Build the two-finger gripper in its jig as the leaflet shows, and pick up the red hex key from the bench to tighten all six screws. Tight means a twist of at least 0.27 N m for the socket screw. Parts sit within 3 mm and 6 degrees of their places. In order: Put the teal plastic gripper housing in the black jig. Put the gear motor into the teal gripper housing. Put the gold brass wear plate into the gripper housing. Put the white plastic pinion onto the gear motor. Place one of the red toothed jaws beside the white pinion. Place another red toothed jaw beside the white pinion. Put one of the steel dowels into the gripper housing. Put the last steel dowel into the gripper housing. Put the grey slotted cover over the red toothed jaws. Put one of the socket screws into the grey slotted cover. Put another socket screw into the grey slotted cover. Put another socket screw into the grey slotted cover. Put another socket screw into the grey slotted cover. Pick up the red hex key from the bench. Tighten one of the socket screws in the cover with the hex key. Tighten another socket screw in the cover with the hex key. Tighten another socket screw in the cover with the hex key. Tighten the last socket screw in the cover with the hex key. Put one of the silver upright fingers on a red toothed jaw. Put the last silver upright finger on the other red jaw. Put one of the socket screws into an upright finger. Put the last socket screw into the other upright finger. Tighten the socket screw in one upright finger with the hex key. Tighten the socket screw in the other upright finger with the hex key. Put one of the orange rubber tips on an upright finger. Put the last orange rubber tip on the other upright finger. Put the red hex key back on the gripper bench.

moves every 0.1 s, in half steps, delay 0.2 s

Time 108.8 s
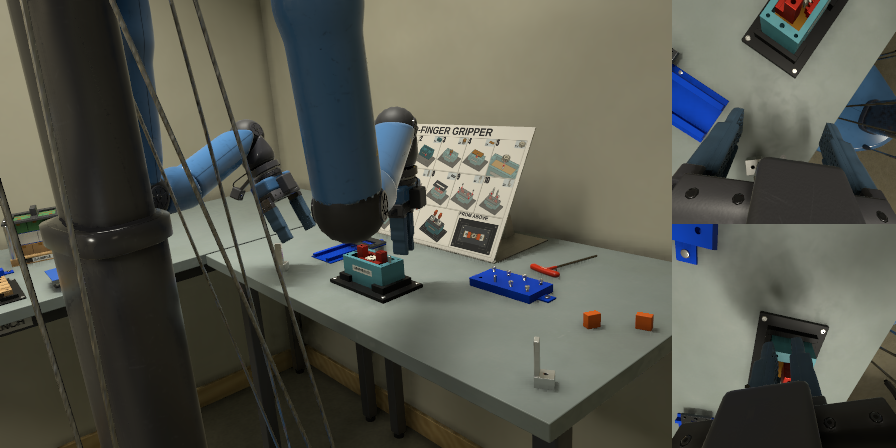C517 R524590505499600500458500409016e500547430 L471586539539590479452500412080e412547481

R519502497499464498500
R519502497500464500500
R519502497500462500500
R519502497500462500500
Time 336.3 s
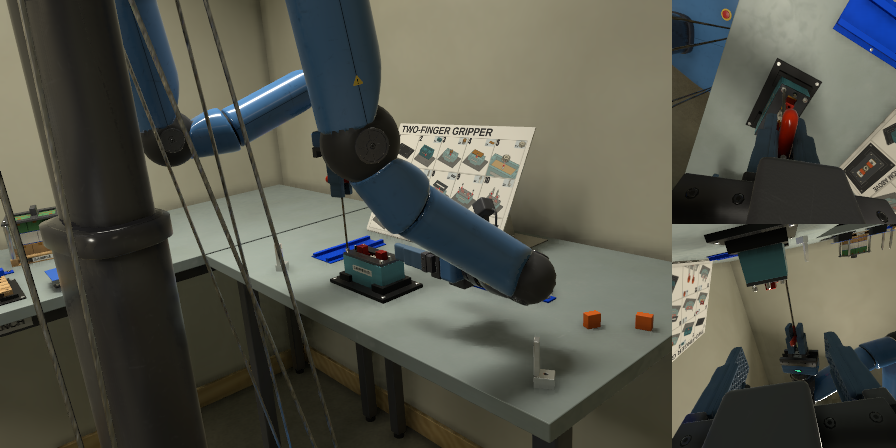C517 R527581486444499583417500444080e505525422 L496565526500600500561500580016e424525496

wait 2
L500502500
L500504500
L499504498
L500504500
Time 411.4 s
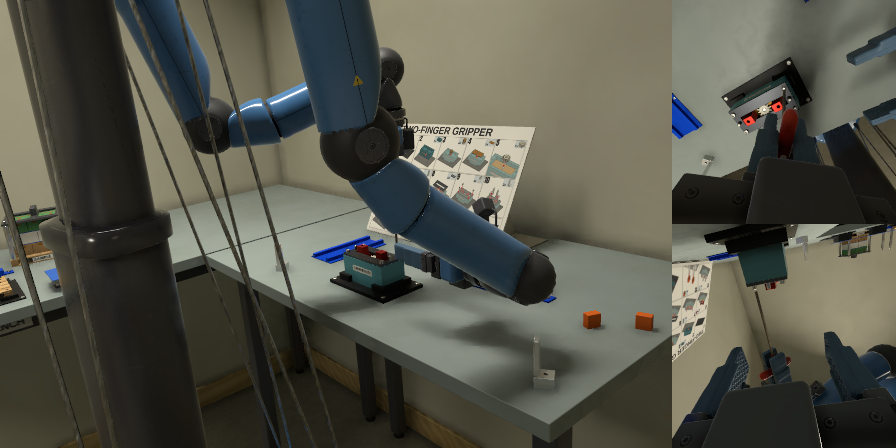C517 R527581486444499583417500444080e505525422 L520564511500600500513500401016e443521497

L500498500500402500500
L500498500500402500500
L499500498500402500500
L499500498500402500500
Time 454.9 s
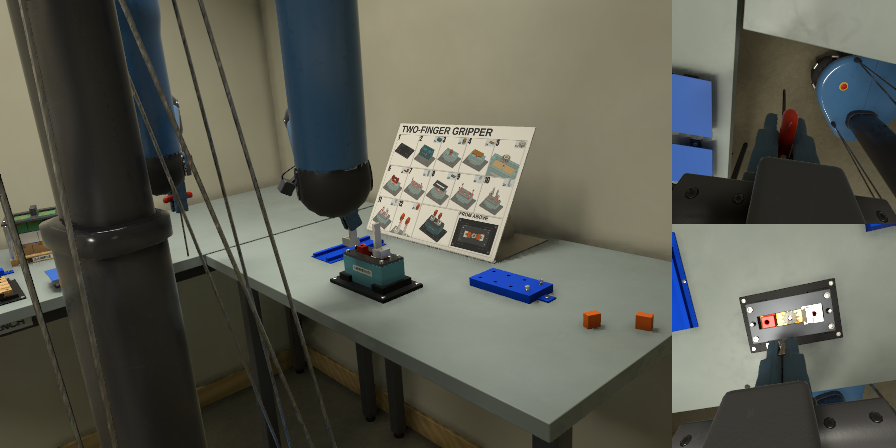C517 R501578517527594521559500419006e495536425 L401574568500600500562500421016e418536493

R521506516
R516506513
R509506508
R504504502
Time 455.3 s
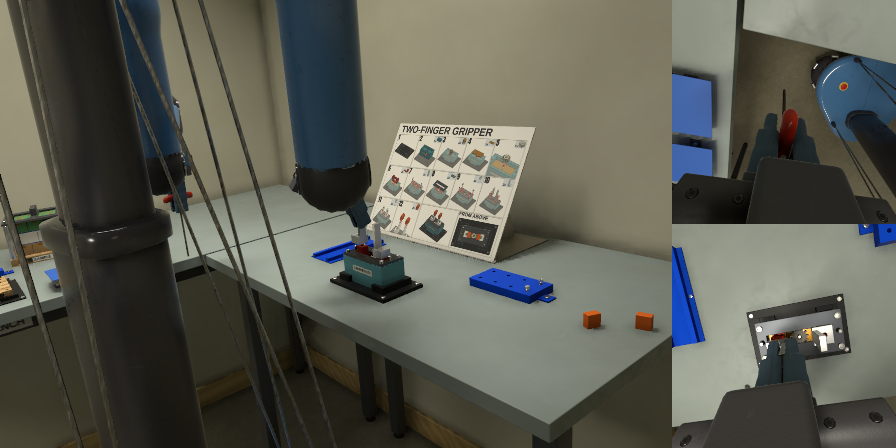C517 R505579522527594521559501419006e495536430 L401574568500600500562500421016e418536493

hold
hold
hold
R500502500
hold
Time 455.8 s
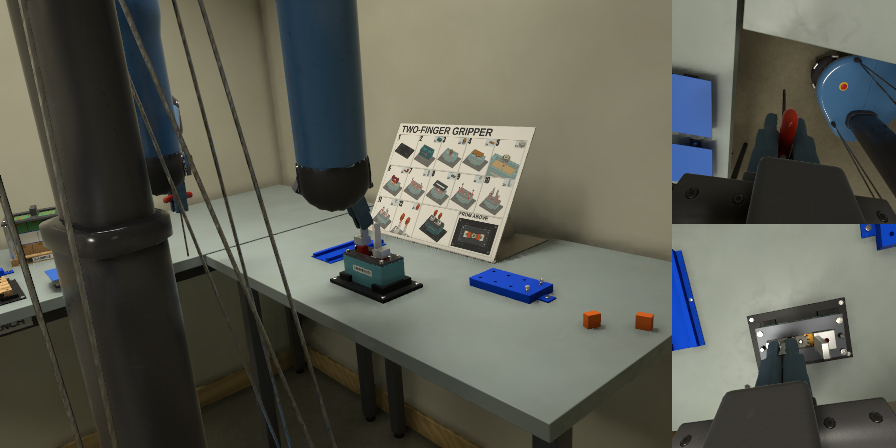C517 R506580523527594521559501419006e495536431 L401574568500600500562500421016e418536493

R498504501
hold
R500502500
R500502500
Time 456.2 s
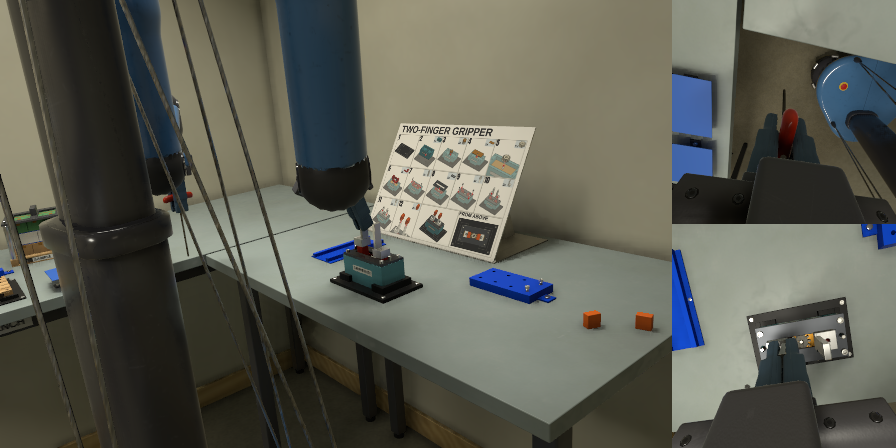C517 R506581523527594521559501419006e495536431 L401574568500600500562500421016e418536493

R500502500
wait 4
R502500499
hold
hold
R500502500
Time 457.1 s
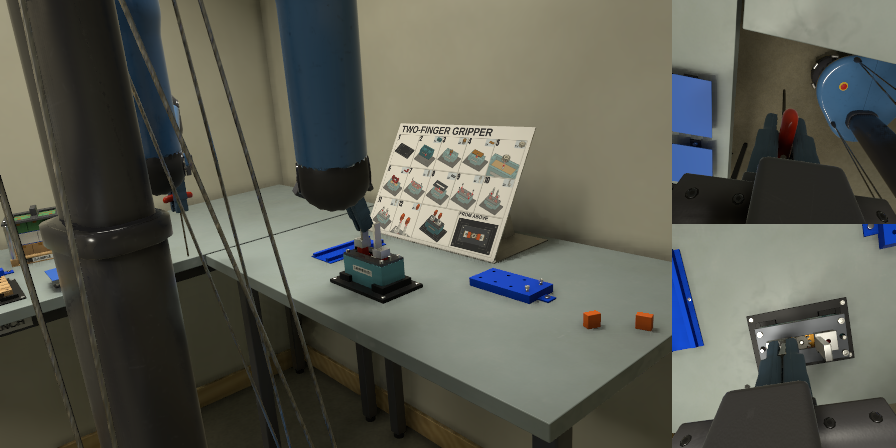C517 R506582523527594521559501419006e495536431 L401574568500600500562500421016e418536493

hold
hold
R500500500
R500502500
R500502500
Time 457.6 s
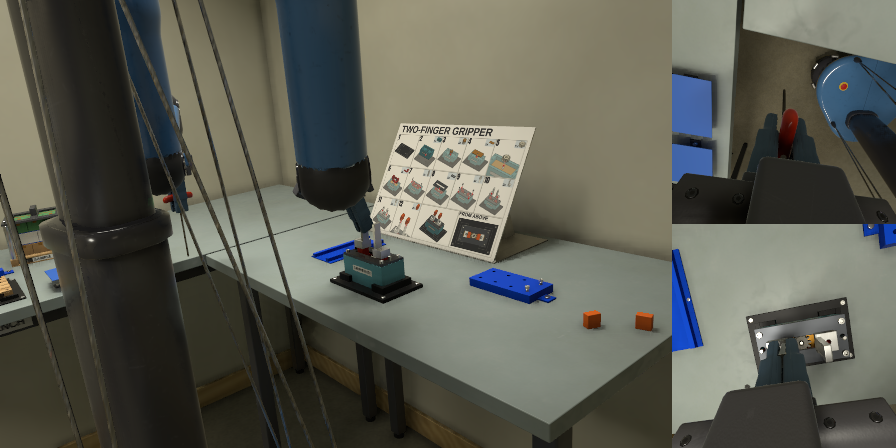C517 R506582523527594521559501419006e495536431 L401574568500600500562500421016e418536493

R500502500
R500502500
hold
hold
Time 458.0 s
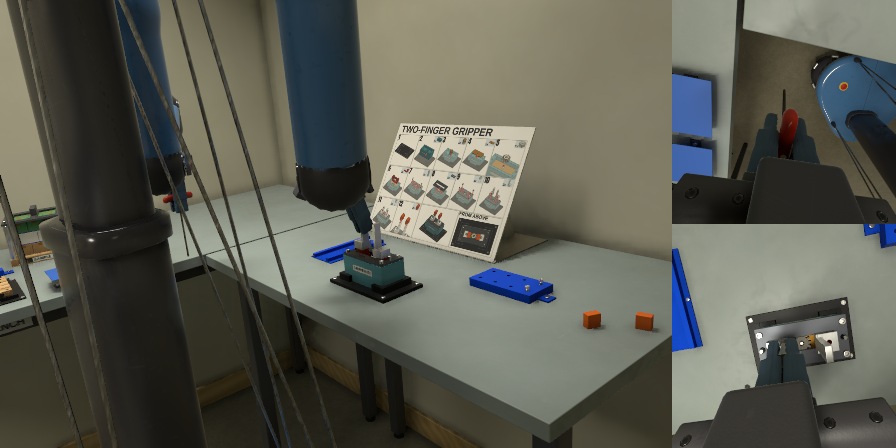C517 R506583523527594521559501419006e495536431 L401574568500600500562500421016e418536493

R500502500
R500504500
R500506500
R500506500
R502506499
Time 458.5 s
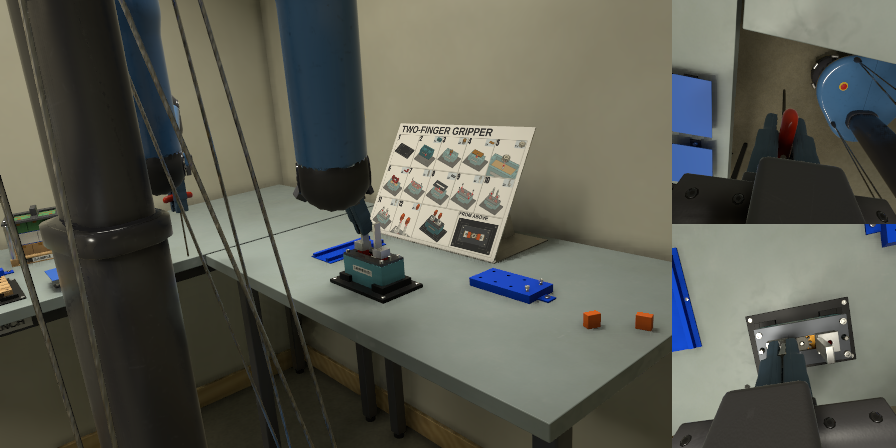C517 R506584523527594521559501419006e495536431 L401574568500600500562500421016e418536493

R502506499
R500506500
R500508500
hold
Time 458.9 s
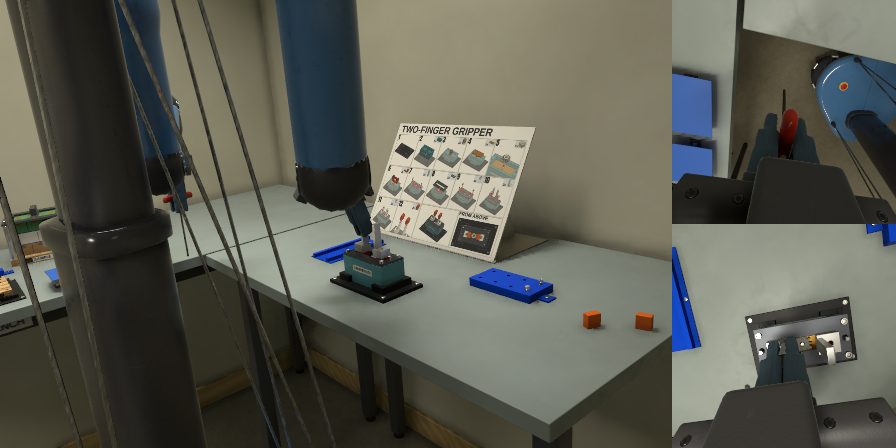C517 R506584523527594521559501419006e496536431 L401574568500600500562500421016e418536493

hold
hold
R502506499
R502504499
R502502499
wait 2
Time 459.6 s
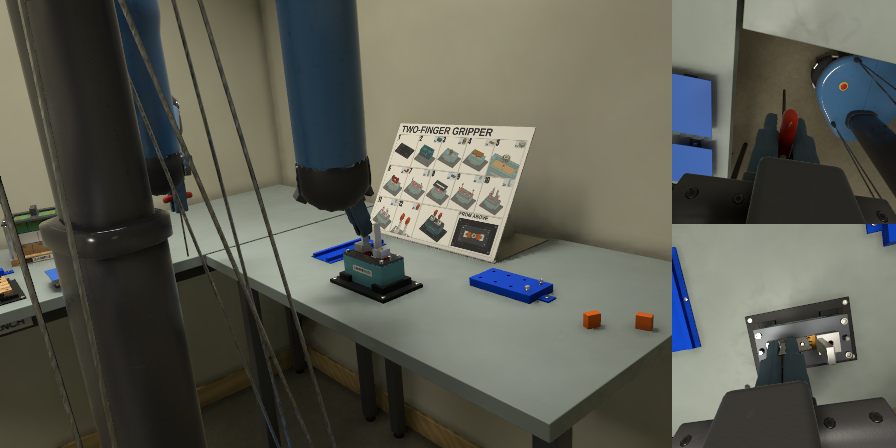C517 R506584523527594521559501419006e495536431 L401574568500600500562500421016e418537493

R499502498500500500514
R499502498500500500511
hold
R502502499
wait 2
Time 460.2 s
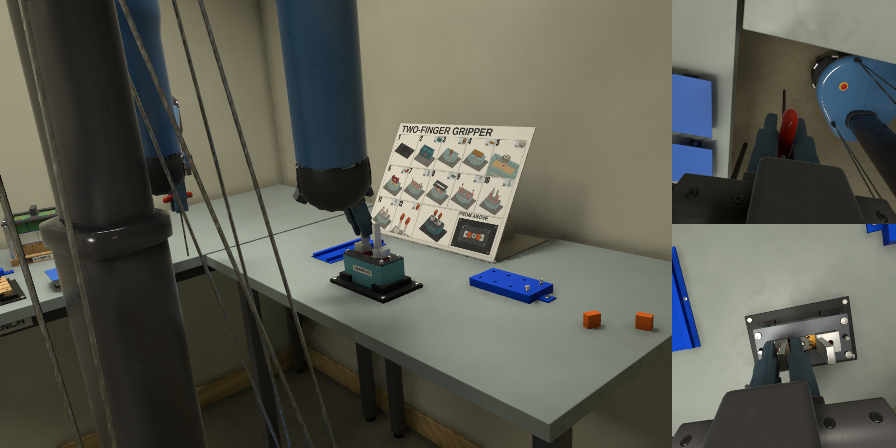C517 R506584523527594521559501419017e495536431 L401574568500600500562500421016e418537493

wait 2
R500494500 L500494500
R500482500e500482503 L500482500e500482500
R500466500e500464503 L500466500e500464500
R500458500e500456503 L499458498e500456500
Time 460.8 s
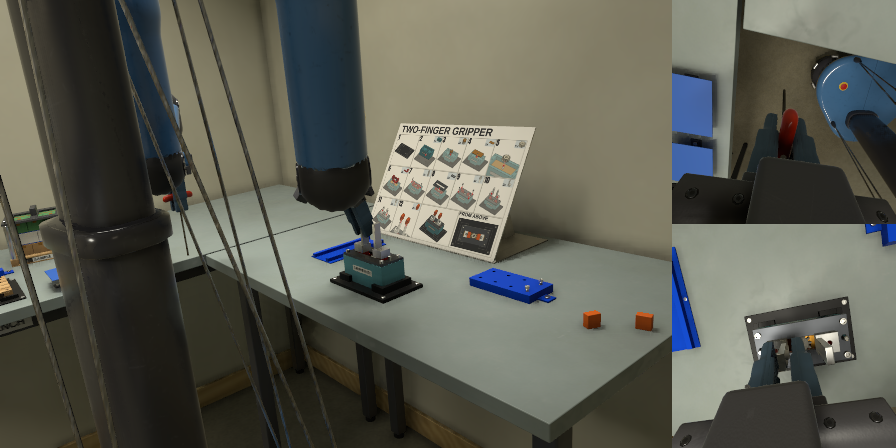C517 R506583523527594521559501419017e496536431 L401573568500600500562500421016e418536493

R499458498e498458501 L500458497e500458500
R499466498e500462500 L502466499e500462497
R500482500e500478500 L500482500e500478500
hold
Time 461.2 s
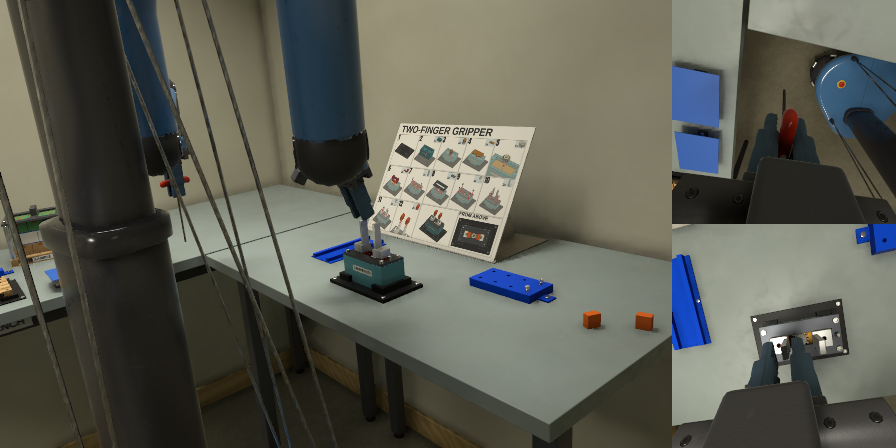C517 R506574523527594521559501419017e496527431 L401564568500600500562500421016e418528493

hold
hold
hold
R512494498498502501500
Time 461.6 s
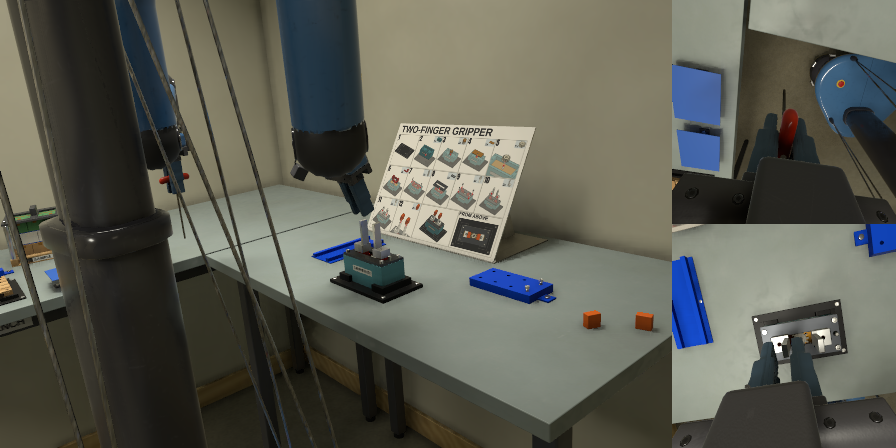C517 R506573523527594521559501419017e495524431 L401563568500600500562500421016e418525493

R526490499498506501500
R541488499497510503500
R556490495494514505500
R572496490494518508500
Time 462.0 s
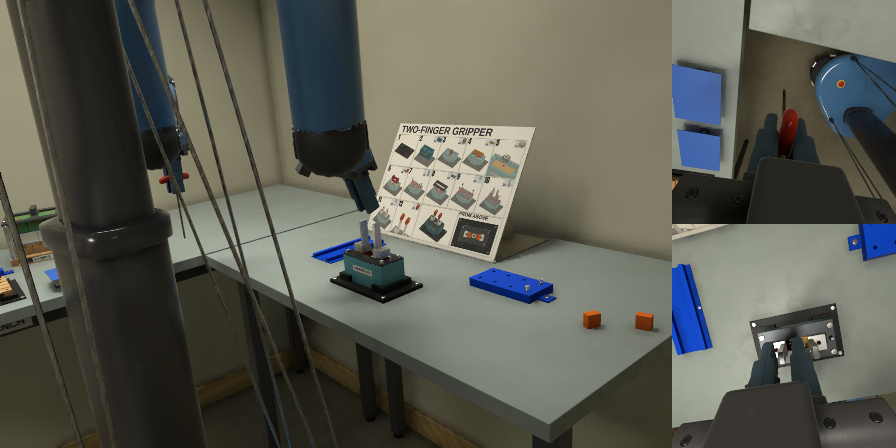C517 R510572523527594519556501417017e496524432 L401563568500600500562500421016e418525493

R582502486494520508500
R584508479494522508500
R581514472496524508500
R577520467496524508500
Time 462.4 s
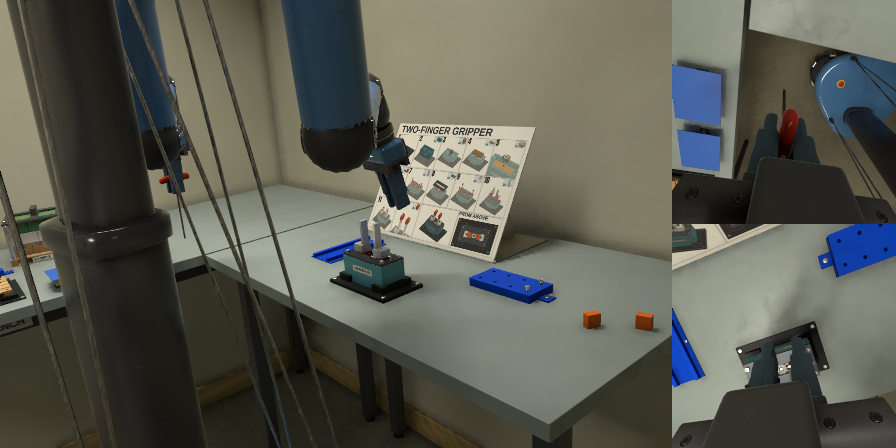C517 R529572520523597510542499409017e500524436 L401563568500600500562500421016e418525493

R574526464496522508500
R570530462496522508500
R565534459496522508500
R562536456498522510500
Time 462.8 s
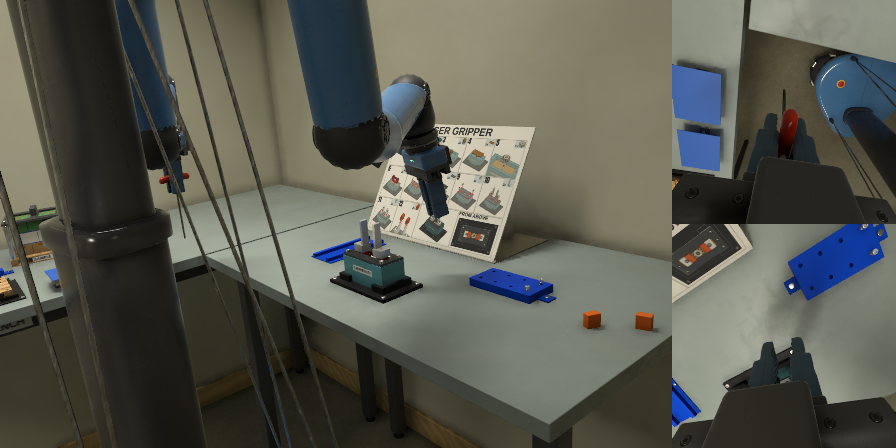C517 R545578512517599504525499403017e504523436 L401563568500600500562500421016e418525493

R558540451498524510500
R554542450499524508500
R550544448499522508500
R546546446502522509500
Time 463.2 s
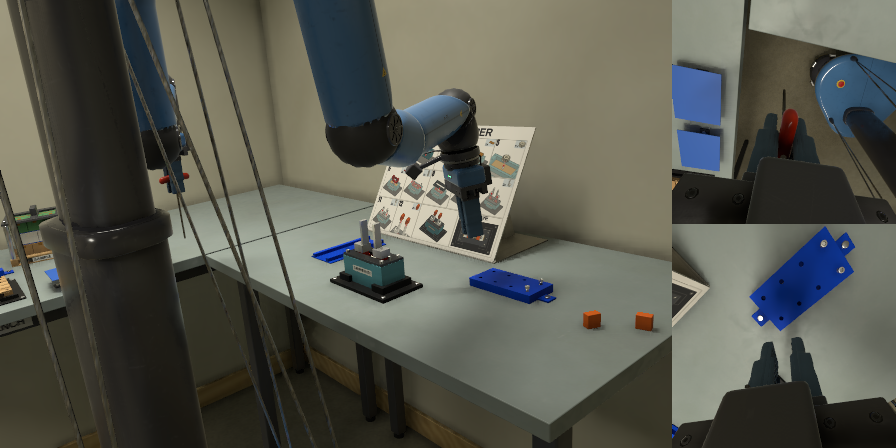C517 R557586503510599500510499400017e507523436 L401563568500600500562500421016e418525493

R543546446502522509504
R536542449501518507500
R529534457499516506500
R522526466501514504500
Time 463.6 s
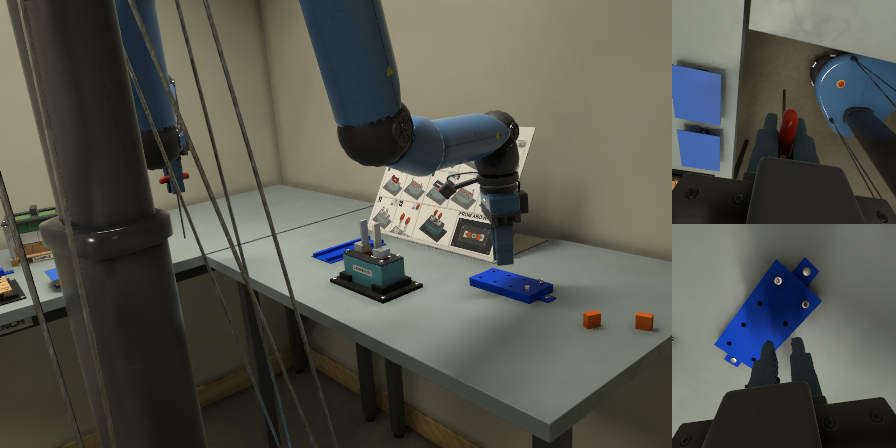C517 R568597490502600500492500400017e511523434 L401563568500600500562500421016e418525493

R515516477501508502497
R507508489500504500500
hold
R500498500500500500507
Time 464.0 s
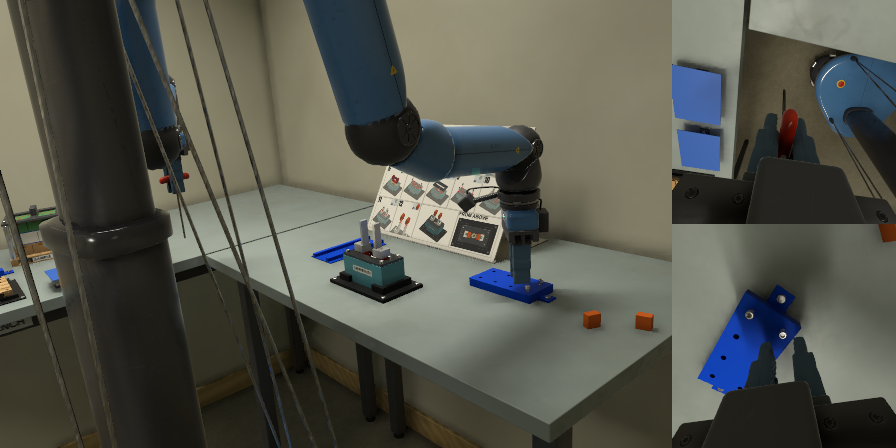C517 R572601484500600500485500401021e513523433 L401563568500600500562500421016e418525493

hold
hold
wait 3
R500504500500500500503
R502510499500500500497
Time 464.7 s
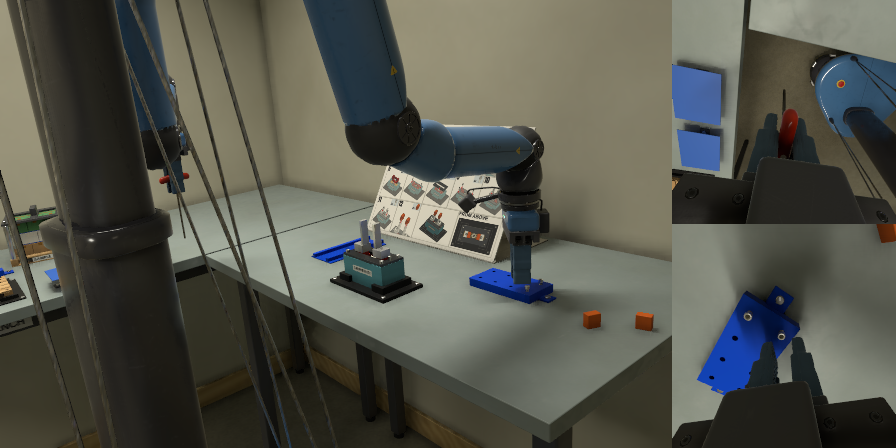C517 R572601484500600500485500401018e513523433 L401563568500600500561500421016e418525493

R503512500
R503512500500500500493
R500512500
R499512498
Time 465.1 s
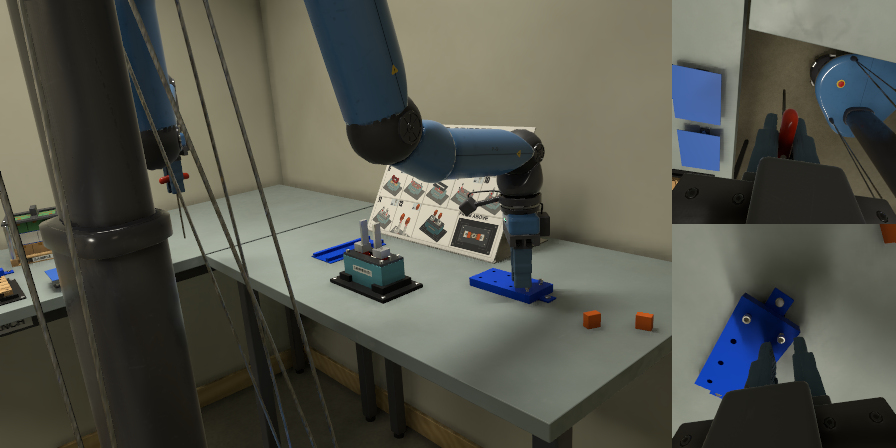C517 R572603484500600500485500401021e514522434 L401563568500600500562500421016e418525493

hold
hold
hold
hold
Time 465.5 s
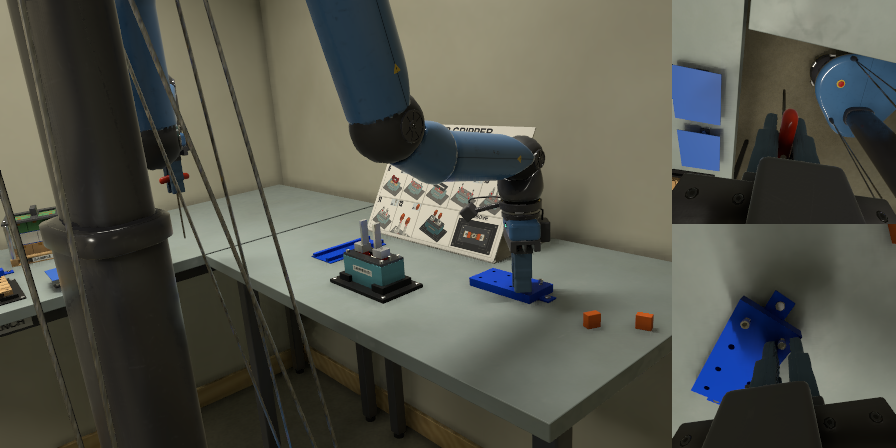C517 R572605484500600500485500401014e514522434 L401563568500600500562500421016e418525493

hold
R500500500500500500503
hold
R500500500500500500497
R498500501
hold
R500500500
hold
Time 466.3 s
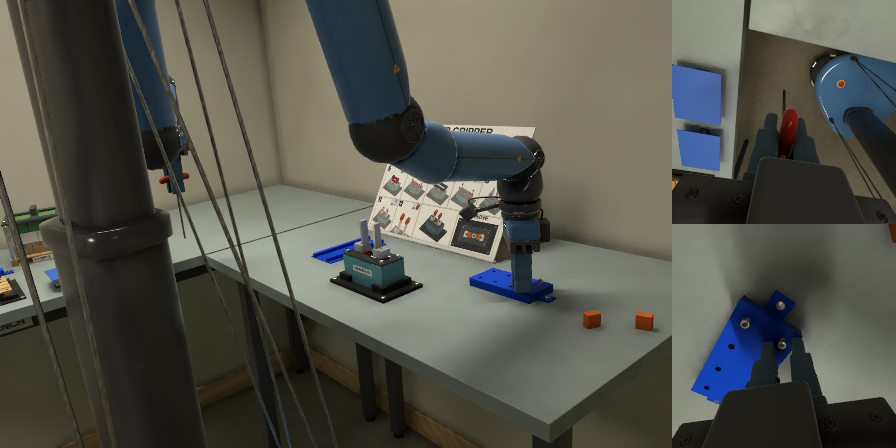C517 R572605484500600500485500401011e514522435 L401563568500600500562500421016e418525493

hold
hold
hold
R500500500500500500489
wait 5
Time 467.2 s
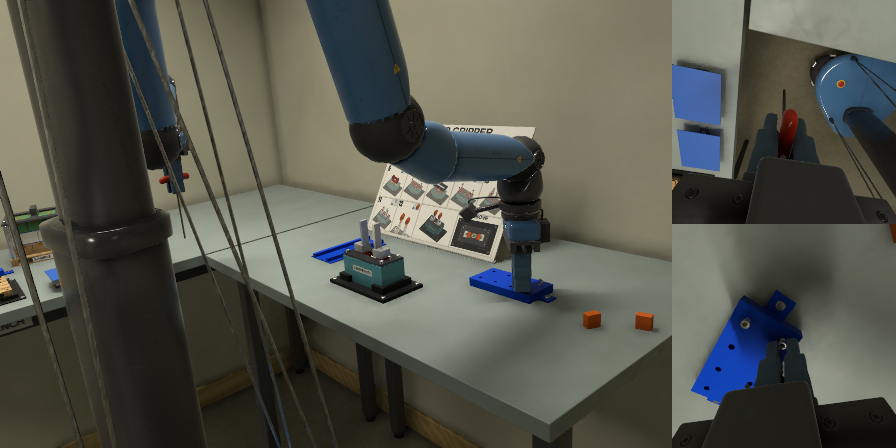C517 R572606484500600500485500401007e514522435 L401563568500600500562500421016e418525493

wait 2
R500494500
R500488500
R499486498
R500486500
R500486500
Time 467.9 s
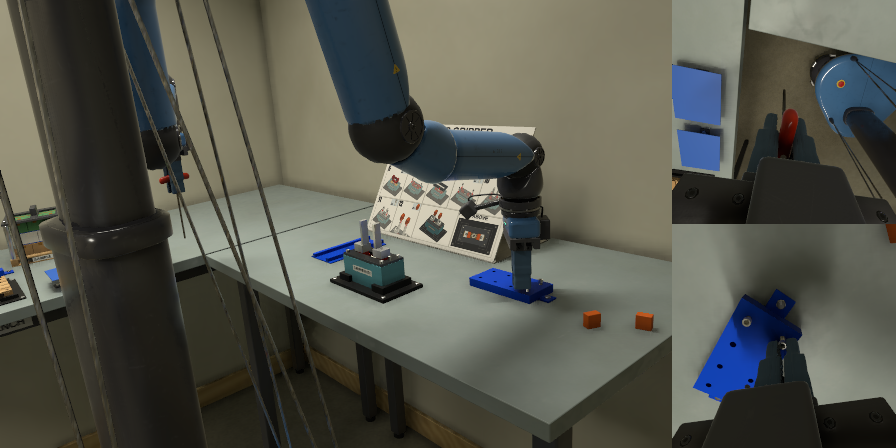C517 R572604484500600500485500401007e514522434 L401563568500600500562500421016e418525493

R500488500
R500494500
hold
R500498500
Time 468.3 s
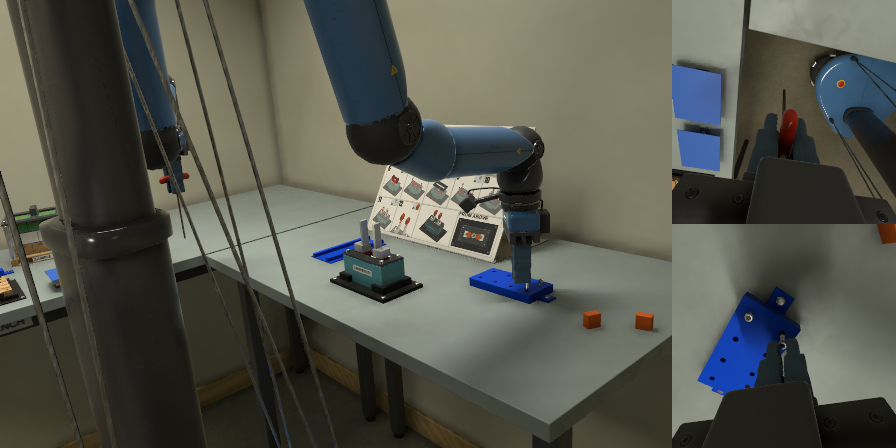C517 R572601484500600500485500401007e513522434 L401563568500600500562500421016e418525493

hold
R498498501
R495490507500504500500
R487480513500508500500
R478470521500514500500
R469462528500518500500
